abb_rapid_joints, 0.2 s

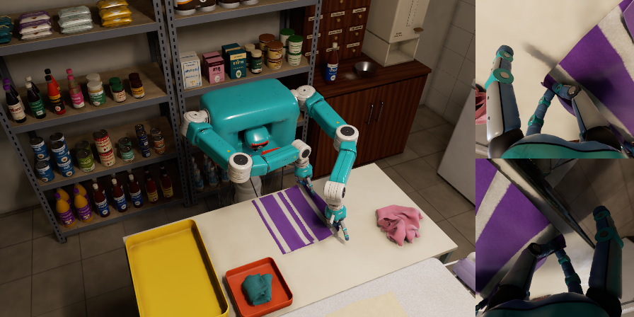R joints 89 3 -77 88 80 -76 12, 314 152 43, 0 20 -98, 0 98 20, 0, tips 0 -5 124, 75 0 122, 0 8 125, -76 0 121. L joints 85 25 -77 55 -99 91 -44, 581 153 42, 0 20 -98, -1 -98 -20, 0, tips 0 4 123, 79 0 120, 0 -8 124, -76 0 121. Torso joints 400. Base. Camera 1437 -592 1307, -72 27 -64, 37 93 -2
T_ROB_R: MoveAbsJ [88.8,2.9,-77.1,87.9,80.3,-75.6,12.1], vmax, fine, tool0;
T_ROB_R: g_MoveTo 0.0;
T_ROB_R: Set_thumb [0.0,-4.9,123.6];
T_ROB_R: Set_index [75.5,0.0,121.9];
T_ROB_R: Set_middle [0.0,8.4,125.2];
T_ROB_R: Set_ring [-75.8,0.0,121.3];
T_ROB_L: MoveAbsJ [84.8,25.2,-76.7,55.4,-99.2,91.4,-43.6], vmax, fine, tool0;
T_ROB_L: g_MoveTo 0.0;
T_ROB_L: Set_thumb [0.0,3.9,123.3];
T_ROB_L: Set_index [78.9,0.0,120.4];
T_ROB_L: Set_middle [0.0,-7.9,123.7];
T_ROB_L: Set_ring [-76.4,0.0,121.3];
Set_torso [400.4];
Set_base [0.0,0.0,0.0];

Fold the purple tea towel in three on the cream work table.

T_ROB_R: MoveAbsJ [88.7,2.5,-76.5,87.4,78.9,-71.3,12.2], vmax, fine, tool0;
T_ROB_R: Set_thumb [0.0,10.6,114.2];
T_ROB_R: Set_index [75.1,0.0,121.8];
T_ROB_R: Set_middle [0.0,-16.4,108.5];
T_ROB_R: Set_ring [-75.3,0.0,121.6];
T_ROB_L: MoveAbsJ [86.0,25.7,-78.8,55.5,-100.4,94.1,-43.8], vmax, fine, tool0;
T_ROB_L: Set_thumb [0.0,-11.2,113.7];
T_ROB_L: Set_index [76.0,0.0,121.8];
T_ROB_L: Set_middle [0.0,14.1,109.3];
T_ROB_L: Set_ring [-75.0,0.0,121.9];
Set_torso [401.2];
Set_base [-0.1,0.0,0.0];
